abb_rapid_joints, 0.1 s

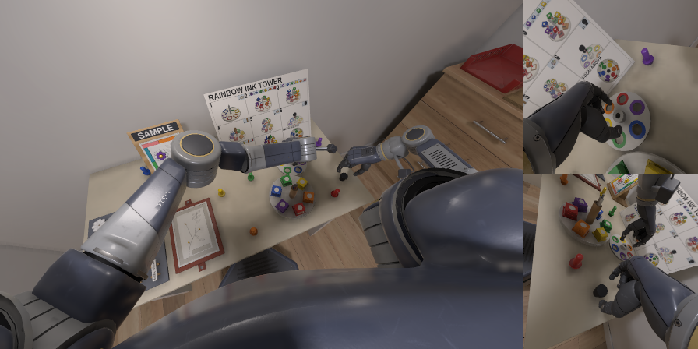R joints 99 70 -102 78 113 -70 -90, 350 -445 57, 1 2 -100, 49 87 3, 31, tips 15 15 124, 15 78 125, 6 43 74, -10 40 66, -21 39 59. L joints -35 75 -105 41 50 -58 84, 480 -265 48, 2 -1 -100, -97 23 -2, 30, tips 15 -16 124, 15 -78 125, 6 -44 74, -10 -40 66, -21 -39 59. Torso joints 613. Base. Head -15 60. Camera 97 -21 657, 48 -13 -87, -26 -96 0
T_ROB_R: MoveAbsJ [98.7,70.4,-101.9,77.6,112.8,-70.0,-89.9], vmax, fine, tool0;
T_ROB_R: g_MoveTo 30.5;
T_ROB_R: Set_thumb [15.2,15.0,124.1];
T_ROB_R: Set_index [15.3,77.7,125.2];
T_ROB_R: Set_middle [6.4,43.4,74.1];
T_ROB_R: Set_ring [-10.3,40.1,65.7];
T_ROB_R: Set_little [-21.1,39.4,59.3];
T_ROB_L: MoveAbsJ [-35.3,75.1,-104.9,41.1,49.5,-58.2,84.2], vmax, fine, tool0;
T_ROB_L: g_MoveTo 30.2;
T_ROB_L: Set_thumb [14.6,-15.6,124.5];
T_ROB_L: Set_index [15.0,-77.9,125.2];
T_ROB_L: Set_middle [6.1,-43.7,74.1];
T_ROB_L: Set_ring [-9.7,-40.3,65.8];
T_ROB_L: Set_little [-21.3,-38.9,59.3];
Set_torso [612.6];
Set_base [0.0,0.0,0.0];
Set_head [-15.4,60.0];

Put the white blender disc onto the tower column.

T_ROB_R: Set_thumb [15.3,15.0,124.1];
T_ROB_R: Set_middle [6.4,43.2,73.6];
T_ROB_R: Set_ring [-10.4,40.0,65.6];
T_ROB_R: Set_little [-20.8,39.5,59.5];
T_ROB_L: MoveAbsJ [-35.7,74.6,-104.8,40.1,49.3,-57.6,84.1], vmax, fine, tool0;
T_ROB_L: g_MoveTo 28.7;
T_ROB_L: Set_thumb [14.6,-18.1,124.5];
T_ROB_L: Set_index [15.0,-75.4,125.2];
T_ROB_L: Set_middle [6.0,-43.8,74.2];
T_ROB_L: Set_little [-20.6,-39.1,58.9];
Set_base [-0.1,-0.1,0.0];
Set_head [-15.3,60.0];
